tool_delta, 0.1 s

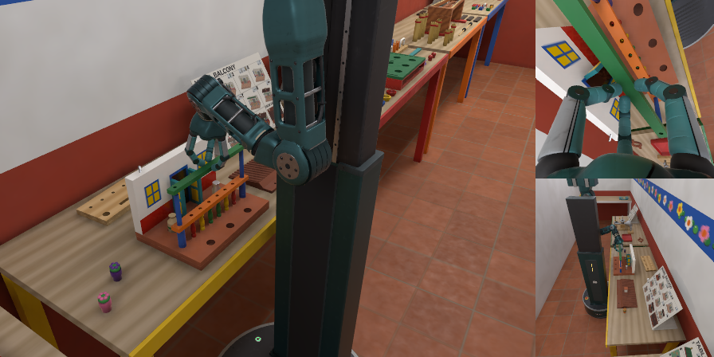R -155 560 988, -14 98 12, -10 10 -99, 18, tips 0 -13 148, 22 12 152, -12 7 149. Base. Camera 774, 0 53 85, 100 0 0

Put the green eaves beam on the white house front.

R500500501500500500485t500503499i482489491m506497496 B500500500
